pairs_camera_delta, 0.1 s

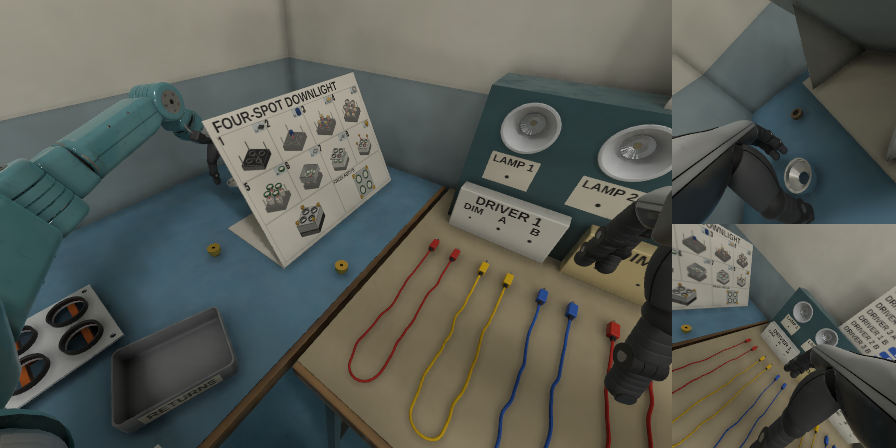R 208 65 211, 0 75 66, 46 -59 67, 96, tips 15 -12 123, 21 106 124, 4 106 125. L -272 -136 710, 1 76 65, -46 58 -67, 74, tips 16 -2 125, 21 -91 126, 4 -91 125. Base. Camera 439, 0 -75 -66

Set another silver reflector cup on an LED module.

R: position x=+0 y=+0 z=+0 | L: position x=+1 y=+2 z=+15 rotation rx=+0.6 ry=-1.1 rz=-0.3 grip=+1 thumb thumb_x=+0 thumb_y=+0 thumb_z=+0 index index_x=+0 index_y=+0 index_z=+0 middle middle_x=+0 middle_y=+0 middle_z=+0 | base forward=+0 left=+0 turn_left=+0.0
